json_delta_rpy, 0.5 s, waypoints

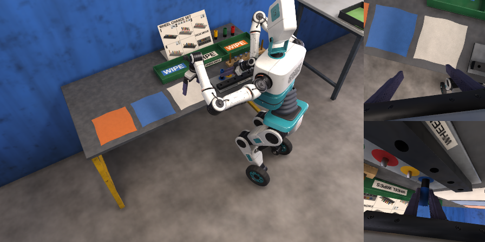R 424 47 873, 78 26 -57, -32 95 0, 24. L 414 410 1019, 21 0 -98, 0 -100 0, 128. Base. Camera -493 1416 2264, 47 -46 -76, -76 -64 -8

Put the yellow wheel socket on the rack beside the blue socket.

{"right": {"position": {"x": 1.0, "y": 0.2, "z": -2.0}, "grip": 0.35}, "left": {"position": {"x": 0.2, "y": 0.0, "z": -0.1}}, "base": {"forward": 0.0, "left": -0.1, "turn_left": 0.0}}
